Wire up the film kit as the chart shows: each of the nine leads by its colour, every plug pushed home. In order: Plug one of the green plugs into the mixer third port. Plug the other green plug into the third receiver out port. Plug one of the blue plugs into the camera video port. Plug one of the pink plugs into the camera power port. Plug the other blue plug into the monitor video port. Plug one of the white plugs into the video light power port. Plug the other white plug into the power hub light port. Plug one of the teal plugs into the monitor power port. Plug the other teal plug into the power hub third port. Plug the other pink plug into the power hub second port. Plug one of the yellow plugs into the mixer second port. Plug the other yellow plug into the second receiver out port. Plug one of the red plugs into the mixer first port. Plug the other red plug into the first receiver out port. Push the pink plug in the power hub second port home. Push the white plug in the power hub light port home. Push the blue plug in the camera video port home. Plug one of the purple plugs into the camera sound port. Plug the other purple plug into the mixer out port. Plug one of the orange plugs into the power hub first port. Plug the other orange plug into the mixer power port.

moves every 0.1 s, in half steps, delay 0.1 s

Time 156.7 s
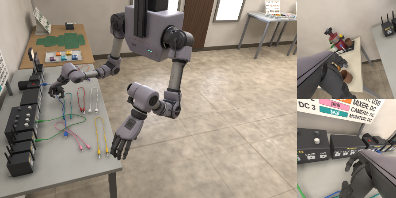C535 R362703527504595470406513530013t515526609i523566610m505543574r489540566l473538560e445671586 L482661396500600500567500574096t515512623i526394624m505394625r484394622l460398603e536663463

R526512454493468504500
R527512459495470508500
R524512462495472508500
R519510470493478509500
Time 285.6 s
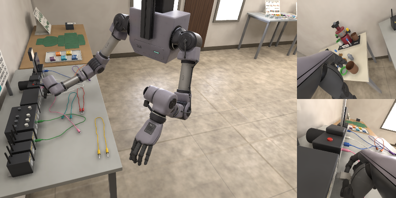C535 R327719557462592494489502599006t515531608i522559609m505546562r488544555l472540551e420660570 L501661390500600500561500579096t515512623i526394624m505394625r484394622l460398603e549663462

R496498498
R496498498
R495500496
hold
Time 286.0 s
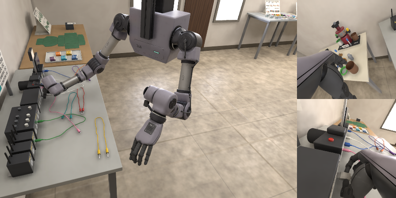C535 R327719557462593494489501599006t515531608i522559609m505546562r488544555l472540551e420659569 L501661390500600500561500579096t515512623i526394624m505394625r484394622l460398603e549663462

R496500498
R495500499t502510496i499490494
Rt503512495i499488493
Rt503513494i499487492
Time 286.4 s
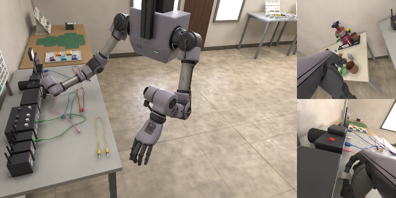C535 R326719557462593494489502599005t515531608i522559609m505546562r488544555l472540551e420659568 L501661390500600500561500579096t515512623i526394624m505394625r484394622l460398603e549663462

Rt504515493i499485491
Rt504517492i499484490
Rt504518491i499483489
hold
